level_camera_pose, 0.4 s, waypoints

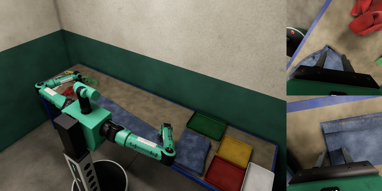R 176 1454 1128, -9 99 6, -82 -11 56, 49. L -680 1328 1725, 0 100 0, 8 0 100, 50. Base. Camera 1470, 0 63 78, 100 0 0
R544863532491599506418489556049 L330832681500600500508500600050 B500500500

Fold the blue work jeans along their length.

R544864532490599507418488556044
